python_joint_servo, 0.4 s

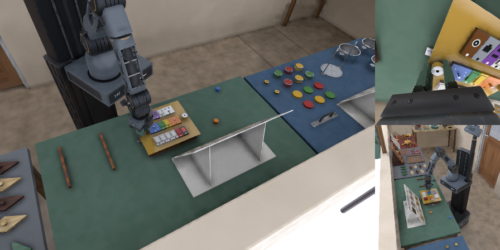R joints 18 31 129 0 20 154, 384 -105 72, 0 0 -100, -14 99 0, 25. Torso joints 568. Base. Camera 878 -543 919, -33 53 -78, 80 59 6
arm.servo_j([0.314, 0.535, 2.251, -0.001, 0.358, 2.692])
arm.gripper.move(0.025)
torso.move(0.568)
base.move(0.000, 0.000, 0.000)

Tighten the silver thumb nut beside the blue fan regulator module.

arm.servo_j([0.311, 0.535, 2.252, -0.002, 0.357, 2.579])
arm.gripper.move(0.040)
